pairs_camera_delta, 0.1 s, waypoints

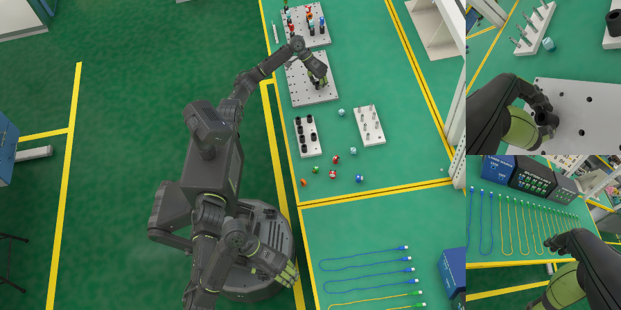R 140 347 1460, 19 53 83, 86 31 -40, 96, tips 15 -12 123, 21 106 124, 4 106 125, -13 107 122, -28 104 102. L 389 -326 2183, 19 53 83, -75 -46 47, 16, tips 15 -31 124, 24 -61 125, 7 -63 125, -10 -43 56, -22 -42 51. Camera 1750, -19 -53 -83

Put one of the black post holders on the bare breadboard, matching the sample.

R: position x=+0 y=+0 z=+0 | L: position x=+0 y=+1 z=+1 rotation rx=+0.0 ry=-0.4 rz=-0.4 grip=-1 thumb thumb_x=+0 thumb_y=+1 thumb_z=+0 index index_x=+0 index_y=-2 index_z=+0 middle middle_x=+0 middle_y=-1 middle_z=+0 ring ring_x=+0 ring_y=+1 ring_z=+1 little little_x=+1 little_y=+1 little_z=+1
